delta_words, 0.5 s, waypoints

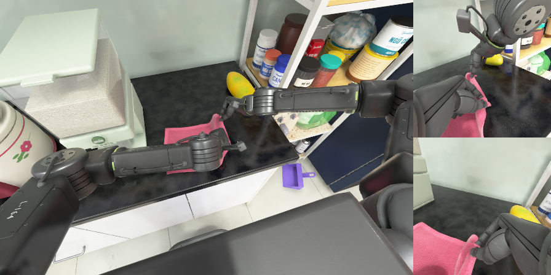R 55 495 435, -50 87 -7, -15 0 99, 3, tips 15 22 105, 15 37 103, 5 38 53, -8 36 47, -19 36 43. L 72 493 300, 47 88 7, 15 0 -99, 0, tips 13 -45 103, 12 -60 106, 5 -38 54, -8 -36 47, -18 -35 42. Camera 576, 0 83 56, 100 0 0

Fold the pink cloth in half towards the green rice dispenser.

R left 80 down 6 near 11 tipaway 2 tipright 16 close 3t500527490i504480488m500500500r500500500l500500500 L left 80 down 8 near 12 tipaway 3 tipright 20t503484492i504524492m500501500r500500500l501501501
